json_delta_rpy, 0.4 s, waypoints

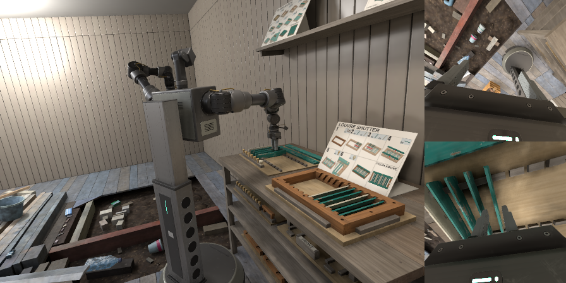R 625 -221 73, 0 0 -100, -54 -84 0, 30. L 335 493 398, 0 0 -100, 0 -100 0, 110. Base. Camera -821 -1054 560, 69 69 -24, 68 -72 -11

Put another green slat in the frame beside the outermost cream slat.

{"right": {"position": {"x": -0.5, "y": -1.5, "z": -30.1}, "rotation": {"roll": 0.0, "pitch": 0.2, "yaw": 0.4}}, "left": {"position": {"x": 0.0, "y": -0.1, "z": 0.1}}}
